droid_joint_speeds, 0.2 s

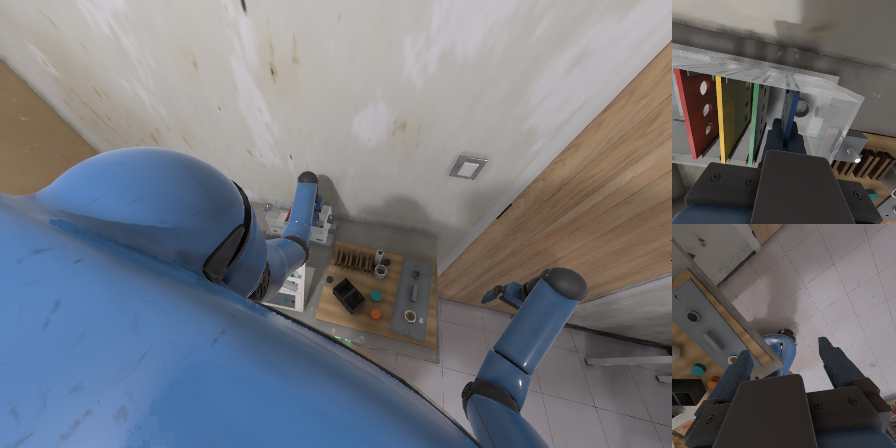R joints 4 20 92 0 -112 -4, 547 -251 216, 0 0 -100, 0 -100 0, 94. L joints 34 26 64 0 -90 -9, 506 504 117, 0 0 -100, 42 -91 0, 9. Torso joints 840. Base. Head 38 55. Camera 87 45 936, 45 35 -82, 62 -79 0

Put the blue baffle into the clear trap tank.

[0.00, 0.00, 0.00, 0.00, 0.00, 0.00, 0.00, 0.00, 0.02, -0.12, 0.00, 0.10, 0.00, 1.00, 0.000, 0.000, 0.000, 0.00, 0.00, 0.00]
